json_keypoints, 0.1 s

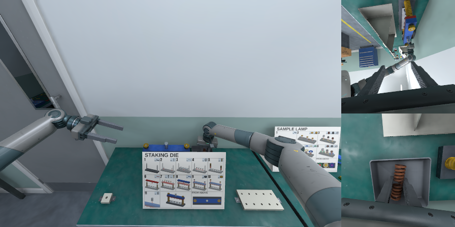R 701 -250 817, 0 0 -100, 20 98 0, 30. L 573 255 1152, 0 -93 -36, 100 0 -1, 79. Base. Camera 146 0 1552, 84 -1 -55, -1 -100 0
{"right": {"points": [701.1, -249.8, 937.0, 695.8, -274.2, 816.9, 706.0, -225.0, 817.0]}, "left": {"points": [573.8, 367.2, 1195.7, 622.9, 255.1, 1152.2, 523.7, 255.4, 1152.8]}, "base": [0.0, 0.0, 0.000]}

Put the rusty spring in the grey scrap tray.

{"right": {"points": [700.4, -250.3, 937.0, 693.1, -283.4, 816.9, 706.9, -216.6, 817.1]}, "left": {"points": [573.8, 367.4, 1195.8, 622.9, 255.3, 1152.2, 523.6, 255.5, 1152.8]}, "base": [-0.1, 0.0, 0.000]}
